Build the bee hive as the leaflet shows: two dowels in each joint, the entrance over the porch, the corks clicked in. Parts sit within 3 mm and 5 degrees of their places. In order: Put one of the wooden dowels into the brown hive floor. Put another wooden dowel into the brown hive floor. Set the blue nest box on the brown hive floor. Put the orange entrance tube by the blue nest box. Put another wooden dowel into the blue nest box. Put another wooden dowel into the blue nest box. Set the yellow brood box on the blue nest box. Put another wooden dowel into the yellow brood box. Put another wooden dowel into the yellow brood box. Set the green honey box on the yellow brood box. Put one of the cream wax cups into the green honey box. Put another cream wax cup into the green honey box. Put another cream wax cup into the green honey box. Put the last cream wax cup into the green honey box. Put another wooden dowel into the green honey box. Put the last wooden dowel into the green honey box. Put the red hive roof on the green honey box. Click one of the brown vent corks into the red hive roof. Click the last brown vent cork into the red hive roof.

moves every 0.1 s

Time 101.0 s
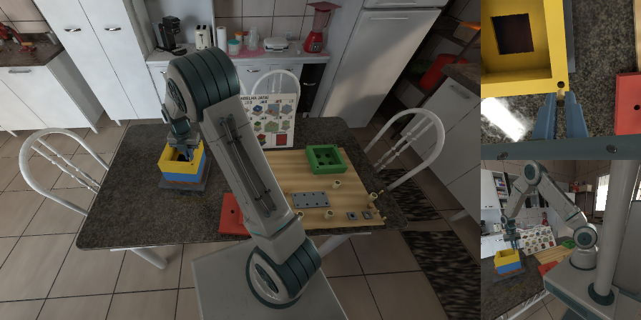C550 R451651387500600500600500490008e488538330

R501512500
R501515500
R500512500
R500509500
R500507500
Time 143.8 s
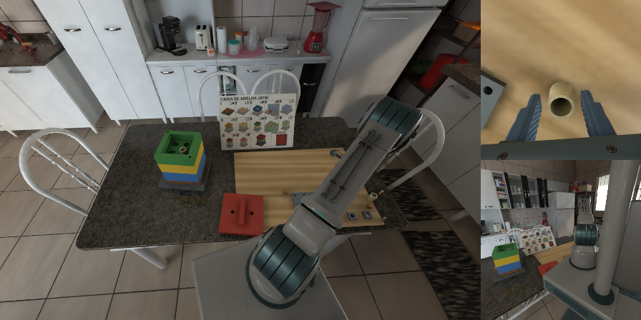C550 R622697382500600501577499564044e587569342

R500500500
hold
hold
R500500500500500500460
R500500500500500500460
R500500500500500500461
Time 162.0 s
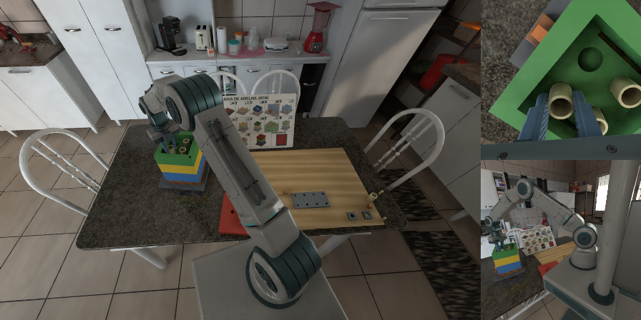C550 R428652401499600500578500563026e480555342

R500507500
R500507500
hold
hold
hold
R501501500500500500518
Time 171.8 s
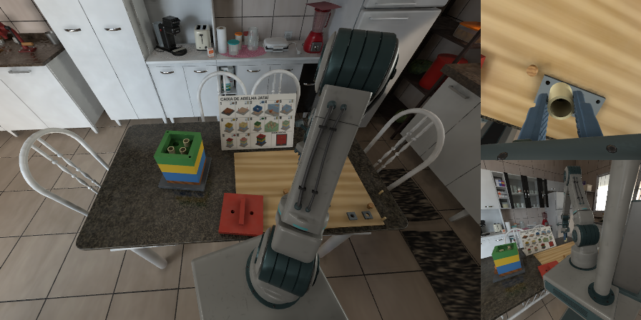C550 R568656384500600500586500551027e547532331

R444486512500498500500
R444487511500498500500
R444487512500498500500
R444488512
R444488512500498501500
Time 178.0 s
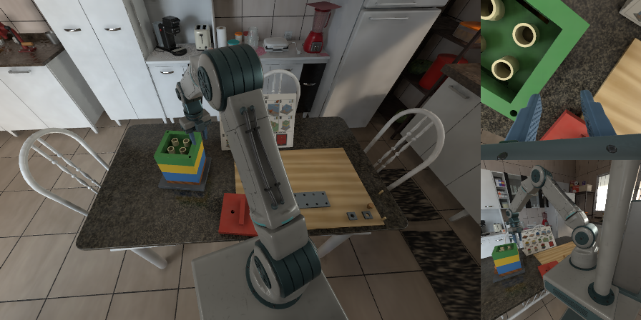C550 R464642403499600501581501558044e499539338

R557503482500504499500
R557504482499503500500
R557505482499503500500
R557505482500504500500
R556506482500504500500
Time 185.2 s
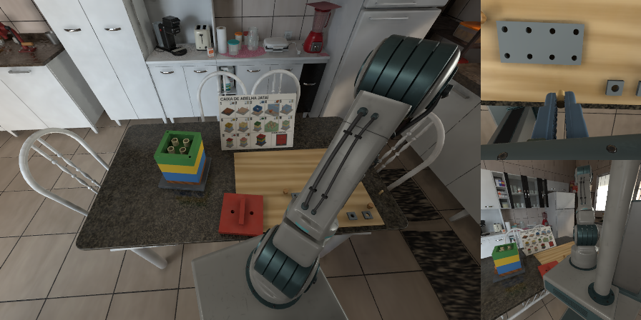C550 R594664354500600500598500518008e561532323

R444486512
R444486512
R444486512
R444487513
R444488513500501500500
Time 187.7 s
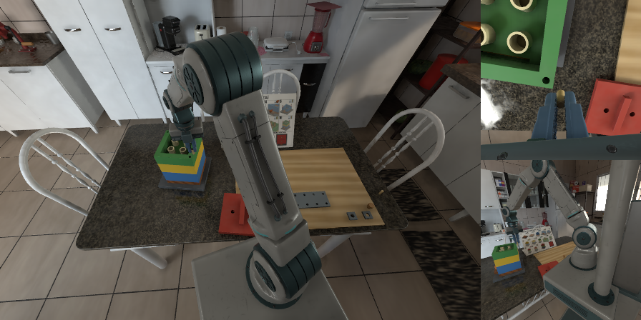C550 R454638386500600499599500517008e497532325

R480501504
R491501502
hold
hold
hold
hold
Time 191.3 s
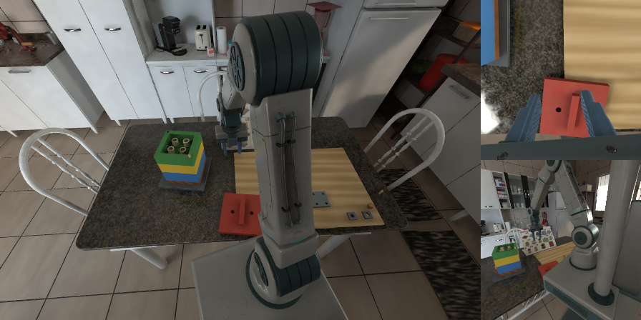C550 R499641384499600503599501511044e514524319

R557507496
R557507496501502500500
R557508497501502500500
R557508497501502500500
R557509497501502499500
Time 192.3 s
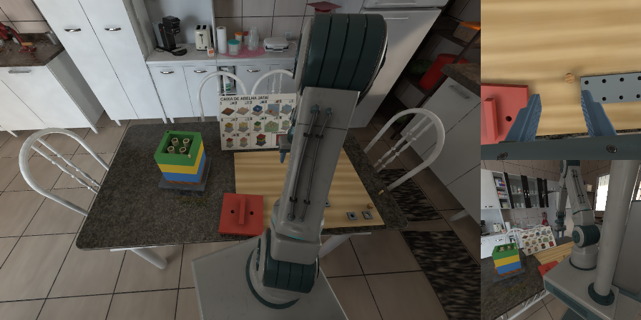C550 R556650381499600506600501505044e534525323

R556511497501502500500
R556511497
R556512497501502499500
R556513496501502499500
R556513497502502500500
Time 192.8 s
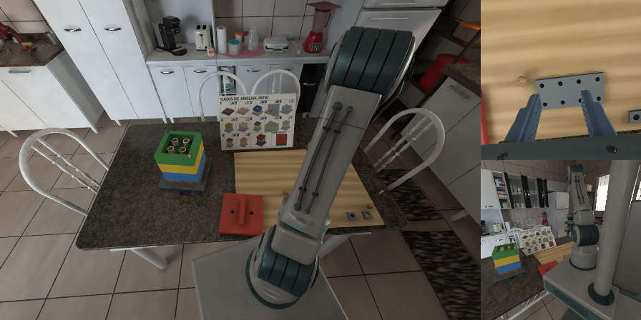C550 R584656379500600508600500502044e549530328

R555513497
R555514497501502500500
R555514497501502499500
R555515497501502499500
R556515497501502500500
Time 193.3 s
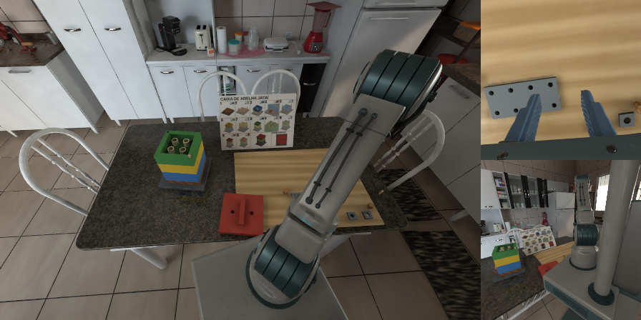C550 R612663377500600510600500499044e567539331

R555516497501502500500
R555516497502502500500
R554516497
R555517497501502499500
R554518497501502499500
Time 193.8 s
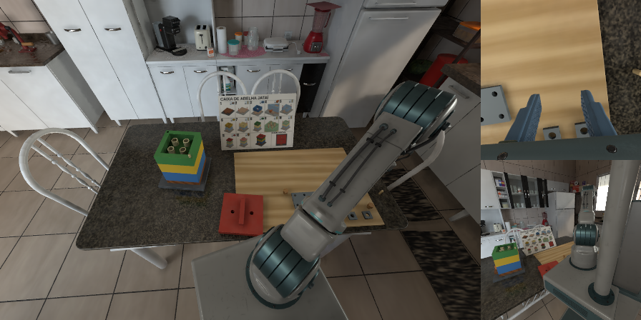C550 R640671375500599512600501495044e584553331

R554520497501502499500
R554520497502502499500
R553522497
R550524498502502500500
R542525498
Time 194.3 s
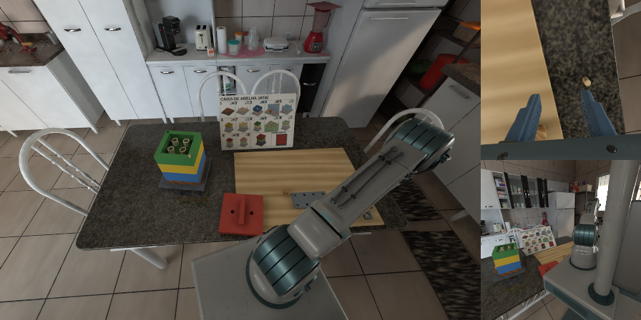C550 R667682373500599514600501492044e600574330

R534524498501501499500
R521520499501501499500
R511515500
R504508500
hold
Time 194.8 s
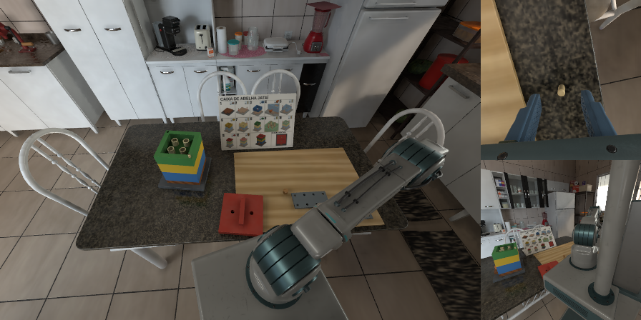C550 R675690373501599515600500491044e606589329

hold
hold
hold
R500506500
R500513500
R500519500
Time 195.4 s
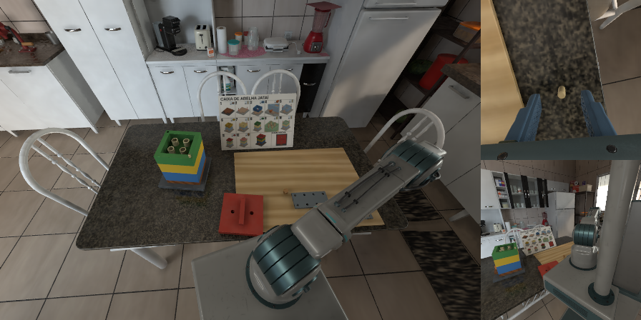C550 R675693373501599515600500491044e607590329

R501519500
R500516500
R500511500
R499506500
R499502500
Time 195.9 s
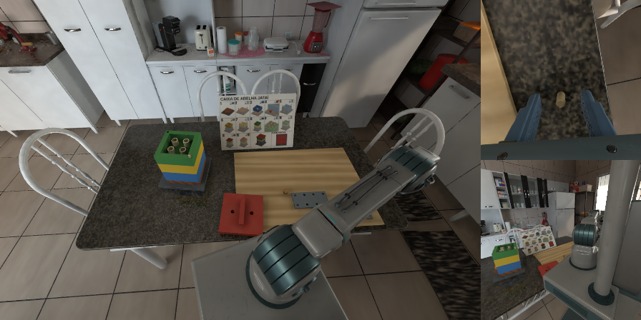C550 R675700373501599515600500491044e608596329

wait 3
R500500500500500500460
R500500500500500500460
R500500500500500500460
hold
hold
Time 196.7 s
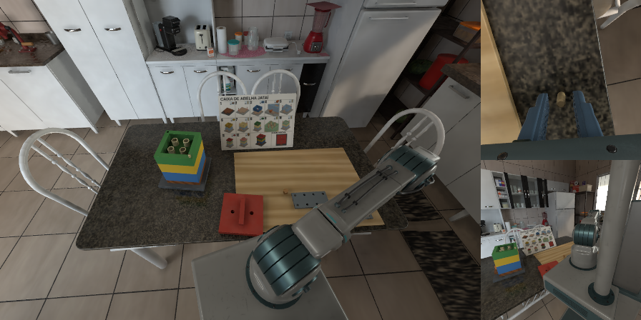C550 R675699373501599515600500491012e608596329

R500500500500500500473
hold
hold
R500498500
R500491500
R498482500
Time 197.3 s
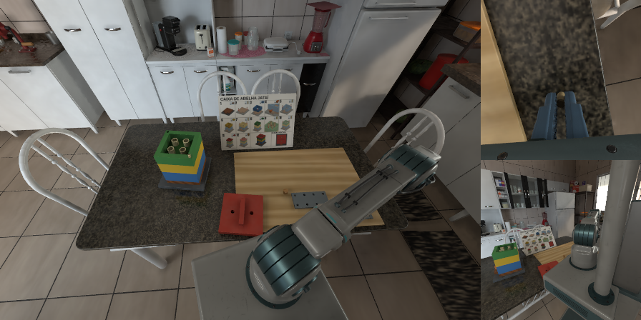C550 R675697373501599515600500491008e607595329

R488474502
R476470504
R463469508
R454471509e472451510
R448474510
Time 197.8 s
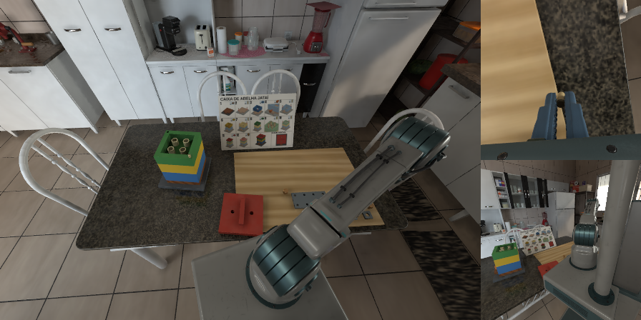C550 R659683376501599515600500491008e599575331

R446476510
R446478510
R446480511
R445482511
R444483511
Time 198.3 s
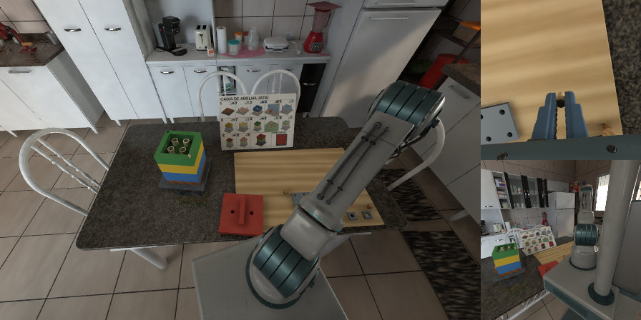C550 R631673382501599515600500491008e583555334

R444483511
R444483511
R444484511
R445485511
R444486511499501500500
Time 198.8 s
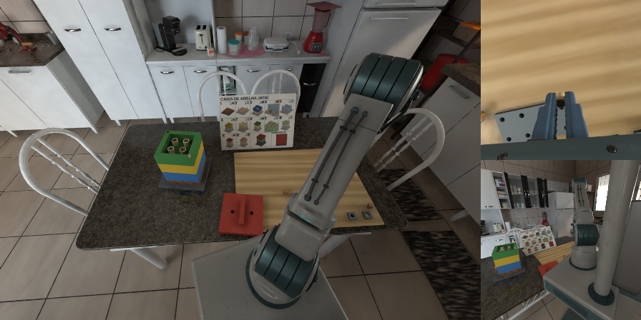C550 R603665388501599515600500491008e565543336

R444486511
R444486511500500500500
R444486511
R444487511
R444488512
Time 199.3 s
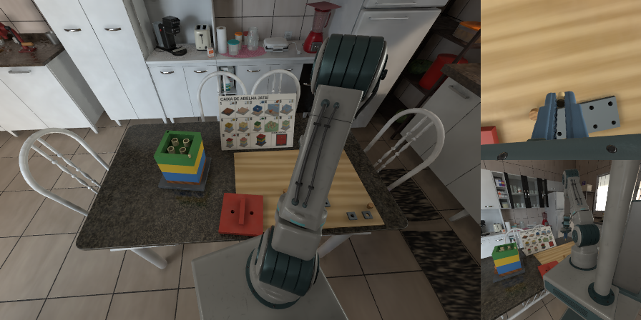C550 R575658394501599515600500491008e547535335

R443488512
R444488511
R444488511
R443489511
R443489512
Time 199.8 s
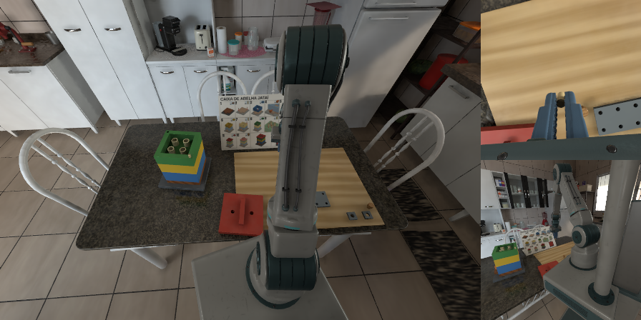C550 R546652400501599515600500491008e530531334

R443489512
R443489512
R444490511
R443490511
R443491511
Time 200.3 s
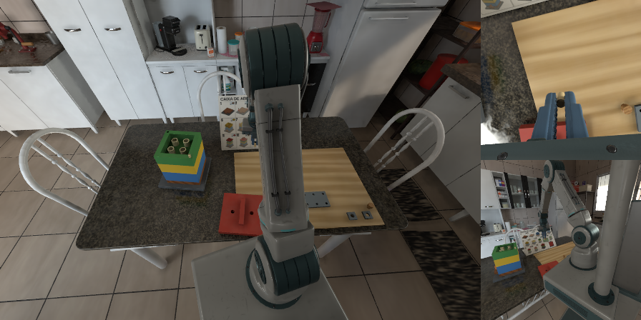C550 R517647406501599514600500491008e515531332

R443491512
R443491512
R443491512
R443491512
R443492512
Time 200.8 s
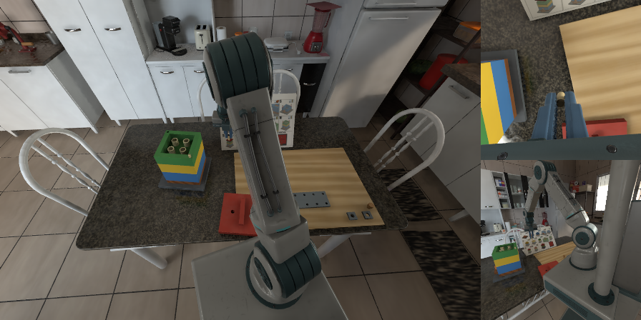C550 R488642412501599514600500491008e502534332

R442492511
R442492511
R442492511
R443493512
R443494512
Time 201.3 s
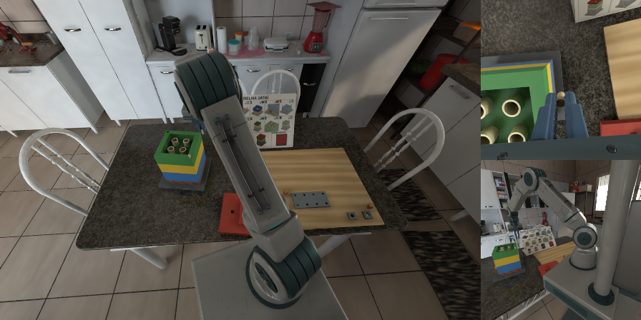C550 R459638418501599514600500491008e489542335

R442495512501501500500
R442495511
R442496512
R444497512500500501500
R449500510
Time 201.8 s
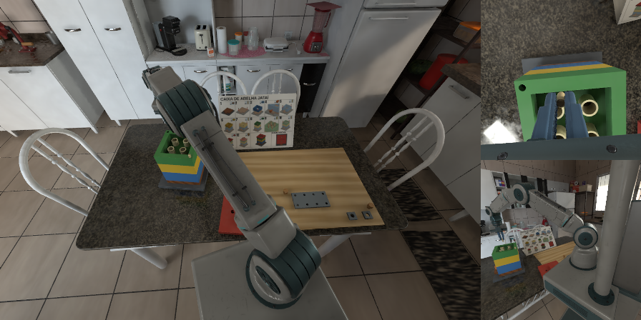C550 R431636424501599514599500490008e475558341

R457502509
R469504506
R481505504
R491503502
hold
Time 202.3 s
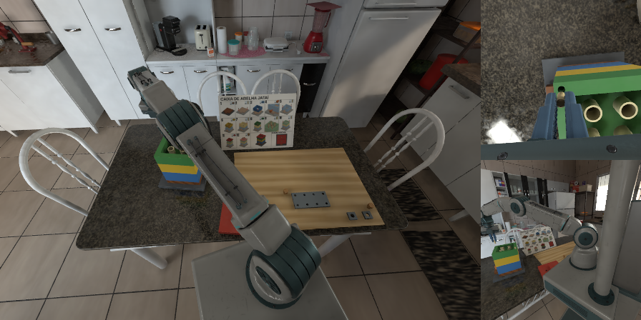C550 R419638426501599514599501490008e468573346

R500500500
hold
hold
R501506500
R501512500
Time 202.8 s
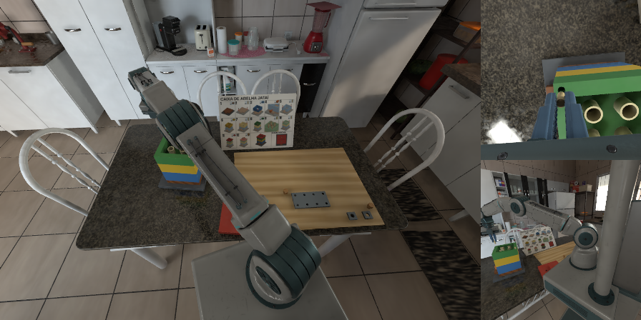C550 R419639426500599514599501490008e468573346

R501515500
R500512500
R500509499
R500508500
R500508500
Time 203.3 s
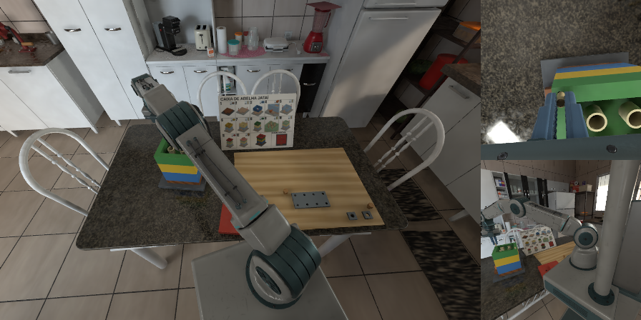C550 R419645426500599514599501490008e468574346

R500509500
R500508500
R500507500
hold
hold
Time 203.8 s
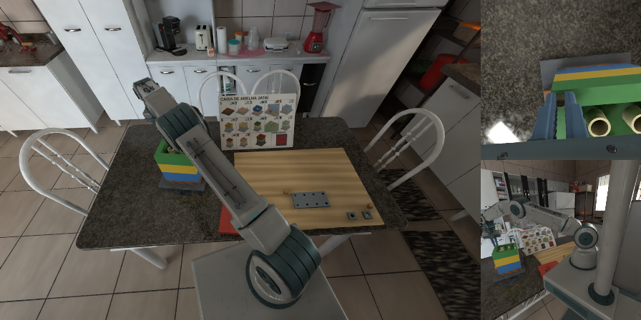C550 R419648426500599514599501490008e467575347

R500501500500500499536
hold
hold
hold
R501498500
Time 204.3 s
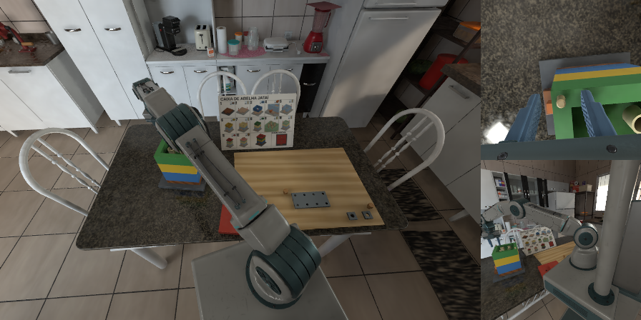C550 R419648426501599514599500490044e467576346

R500491500
R501483500500500501500
R504478499
R510480497
R519483490
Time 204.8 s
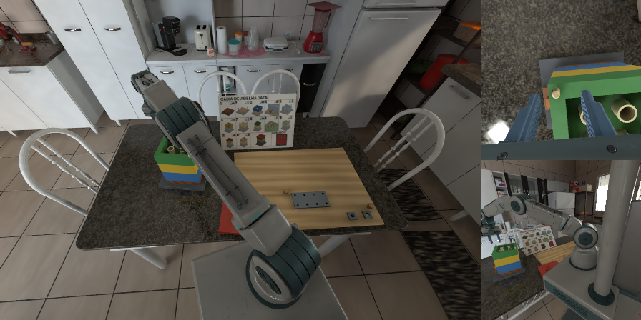C550 R422640425500599514599501490044e469571345

R530486481499500500500
R539490472498500500500
R544494467
R545499465498500500500
R545501463498500500500
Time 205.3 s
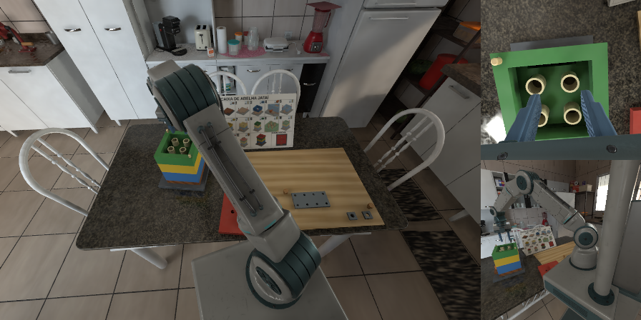C550 R441637410500599512599502490044e479547334

R545505463497500499500
R545507462
R544509462498500499500
R543509462498500500500e520478479
R542511462497500500500
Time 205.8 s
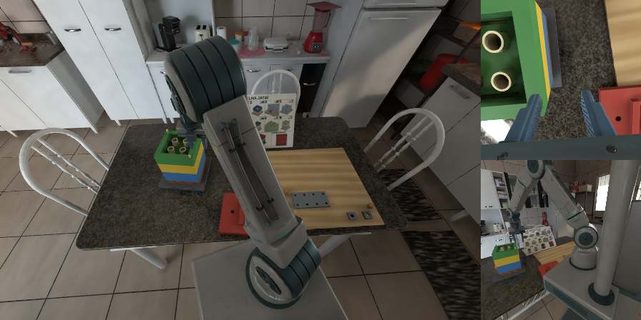C550 R463641391500600509600501490044e491532322

R541514462
R540516462498500500500
R540518462498500500500
R539520463498500500500
R538523463498500500500
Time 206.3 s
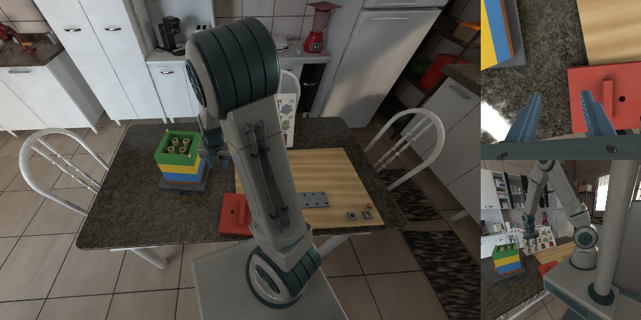C550 R483651372500600506600501490044e500525315

R536525463497500500500
R534528464
R532532466498500499500
R530536468498500499500
R527540471498500500500
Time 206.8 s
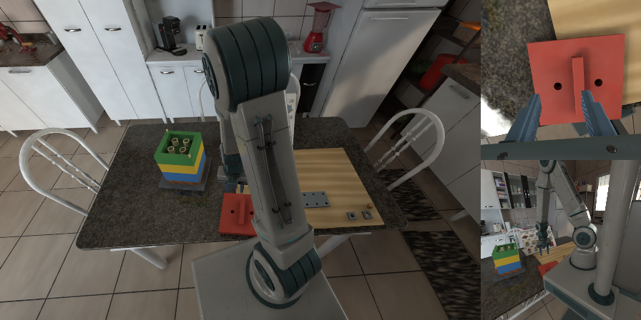C550 R499667355500600503600500490044e505526319

R523543475498500500500
R516541482498500500500
R509536488
R504527493
R502519494
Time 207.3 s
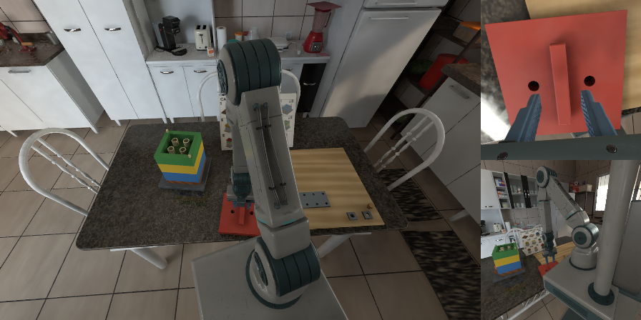C550 R505685347500600501600500490044e507538339

R501509497
R500503499499500501500
hold
R501500500500500500500
R500500500
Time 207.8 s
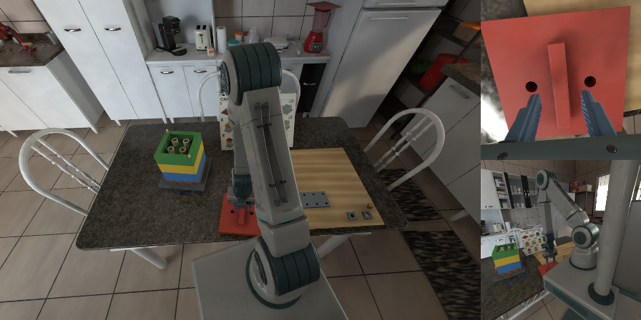C550 R505686347500600500600500490044e508540342

hold
hold
hold
R501507500
R501514501
R500520501
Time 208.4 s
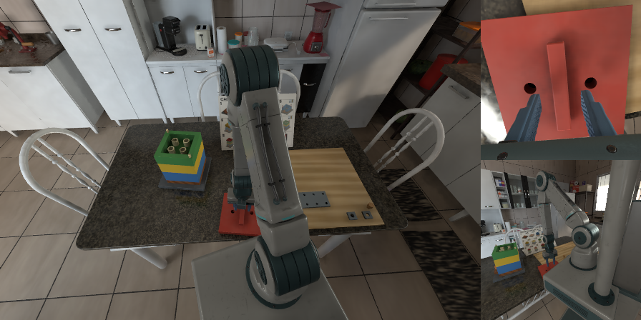C550 R505689347500600500600500490044e507543345

R500521500
R500518499
R500513500
R500507501
hold
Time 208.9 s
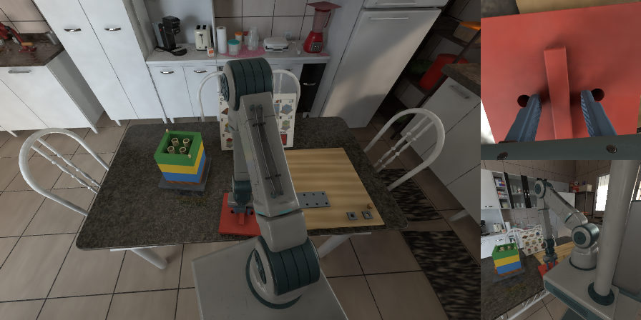C550 R505697347500600500600500490044e507551352

R500500500
hold
hold
R500500500500500500460
R500500500500500500460
R500500500500500500473
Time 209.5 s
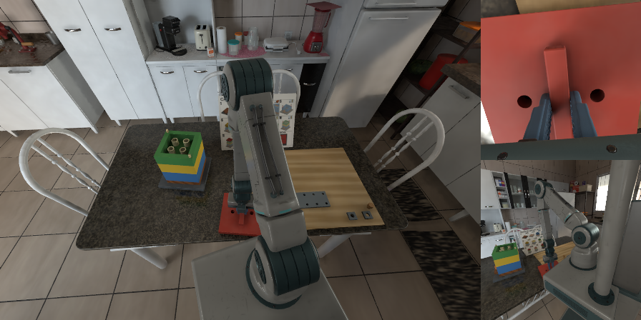C550 R505697347500600500600500490019e507551352

hold
R500495500
R500486501
R499473503
R498460506
R495450508
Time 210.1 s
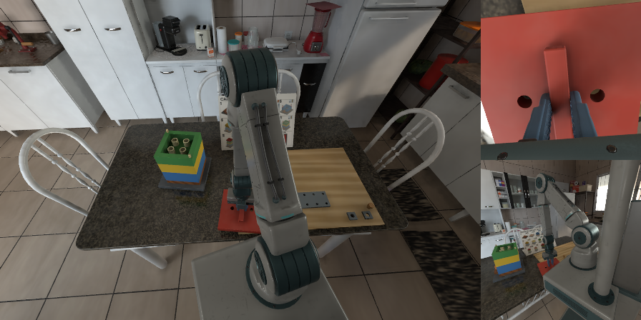C550 R505688348500600500600500490020e507541343

R493444510
R489442513
R485444517
R481447521
R478450525
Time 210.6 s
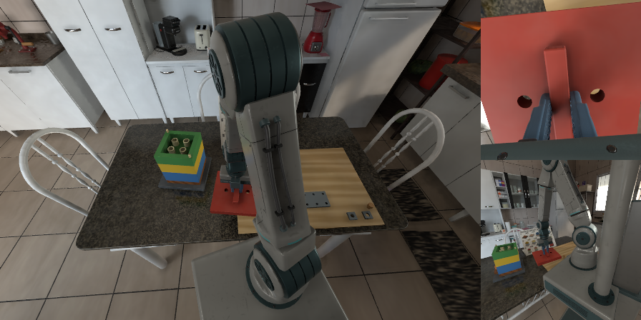C550 R499660355500600500600501490020e507524315

R475453528
R472457531
R468461533
R464466535
R462471536
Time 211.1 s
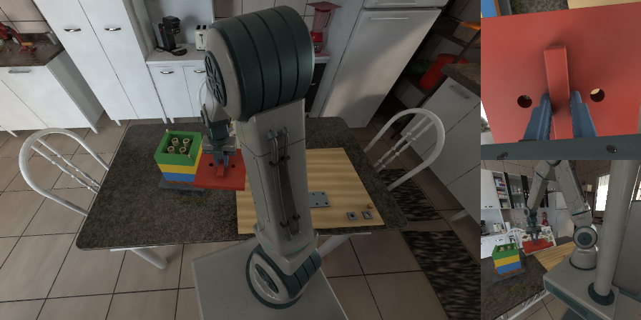C550 R484639371500600500600500490020e507522309

R460476537
R458480537
R456484538
R455489538
R454494537
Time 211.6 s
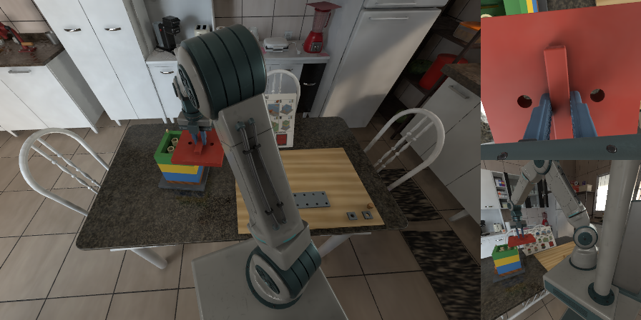C550 R463629390500600500600500491020e496529320

R452499535
R451503534
R454508530
R460511524
R470512514
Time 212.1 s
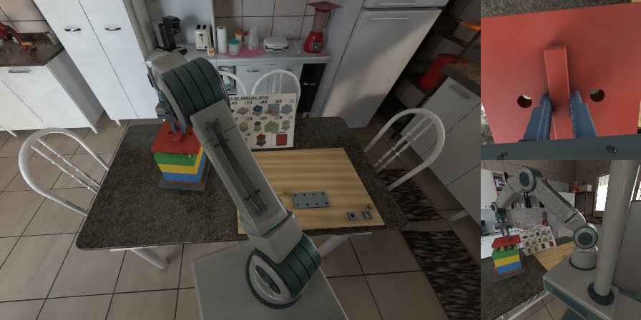C550 R440632406500600499600500490020e482545333

R481511505
R491507499
hold
R500499499
hold
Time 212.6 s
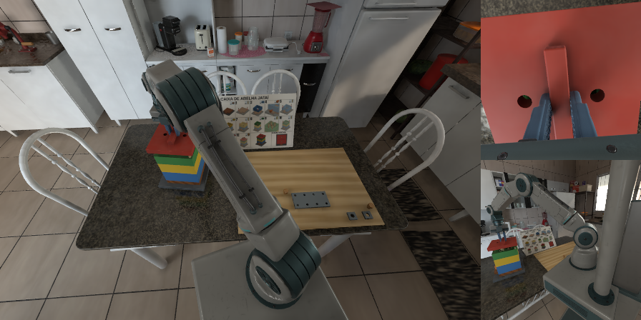C550 R435635407499600500600501490020e478549335

hold
R501504500
R501509499
R501510499
R500507500
R500506500
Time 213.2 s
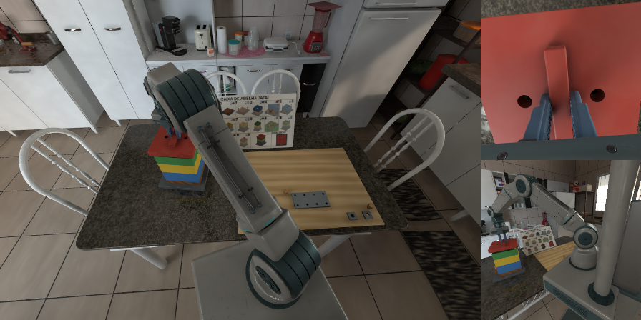C550 R435639407499600500600501491020e478550336

R501507500
R501508499
R501507500
R500503500
R500500500
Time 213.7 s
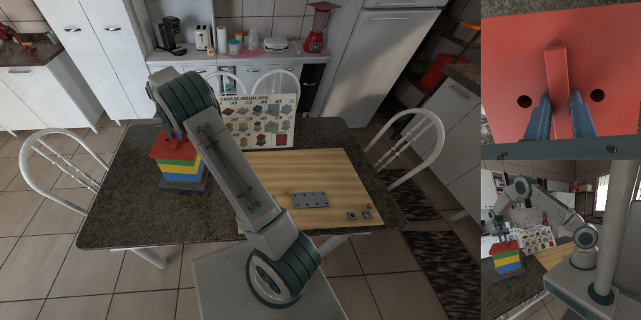C550 R435643407499600500600501491020e477552337

hold
hold
R500501500500500500524
hold
hold
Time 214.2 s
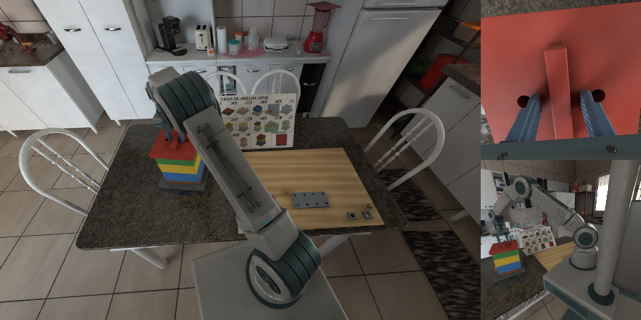C550 R435643407499600500600501491044e477552337

hold
R501494500
R500485500
R502478500
R506476499
R517479496
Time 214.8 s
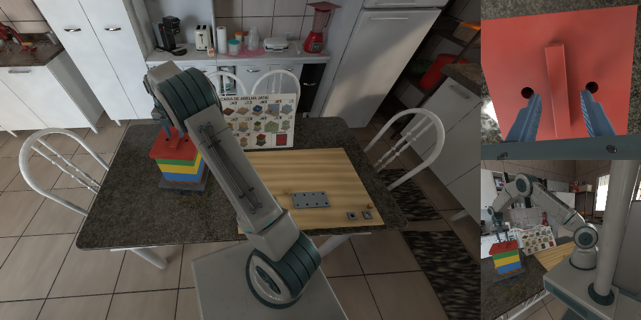C550 R436636407499600500600501491044e479549336

R531485492499500500500
R544494489
R552502487498500500500
R556507485498500500500
R557511484498500500500
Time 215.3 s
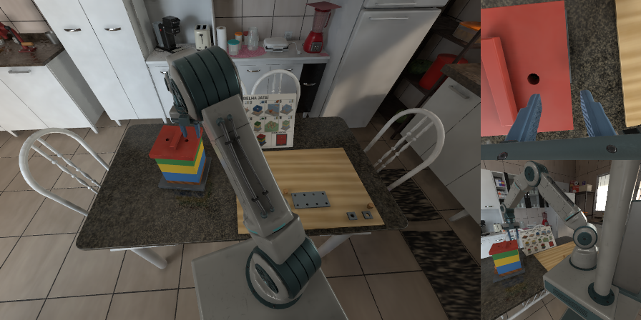C550 R457634401499600498600501491044e491537330

R557514485498500500500
R556516485498500500500
R555517486498500500500
R555518485498500500500
R555520485498500500500
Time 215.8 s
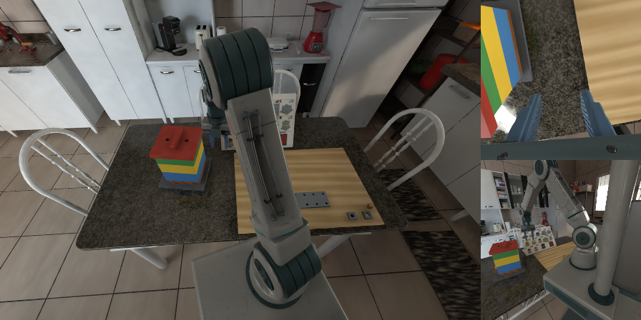C550 R485642393498600495600501491044e503531328

R554521486498500499500e515497503
R554522486498500499500e515499506
R553523486498500500500e517501508
R553524486498500500500
R553525486498500500500
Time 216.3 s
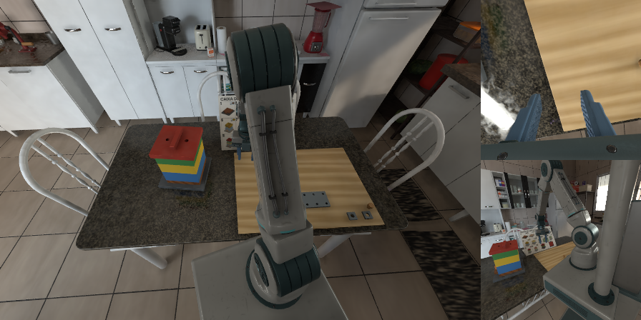C550 R512654386498600492600501491044e511531331

R552526486
R551527486498500500500
R550528486
R549530486498499500500
R548532487
